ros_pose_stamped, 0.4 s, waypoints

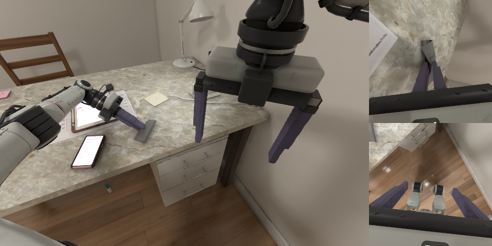R 373 10 268, 0 0 -100, 0 -100 0, 128. L 556 381 25, 13 -79 -60, 9 -60 80, 13. Camera 148 29 508, 69 26 -67, 35 -94 0
right_pose: {position: {x: 0.3725, y: 0.0100, z: 0.2679}, orientation: {x: -1.000, y: 0.000, z: 0.000, w: 0.000}}
right_gripper: {position: 0.1280}
left_pose: {position: {x: 0.5556, y: 0.3806, z: 0.0251}, orientation: {x: 0.893, y: 0.071, z: 0.038, w: 0.443}}
left_gripper: {position: 0.0126}

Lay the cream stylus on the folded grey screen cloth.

right_pose: {position: {x: 0.3724, y: 0.0101, z: 0.2679}, orientation: {x: -1.000, y: 0.000, z: 0.000, w: 0.000}}
left_pose: {position: {x: 0.5528, y: 0.3966, z: 0.0381}, orientation: {x: 0.895, y: 0.075, z: 0.039, w: 0.439}}
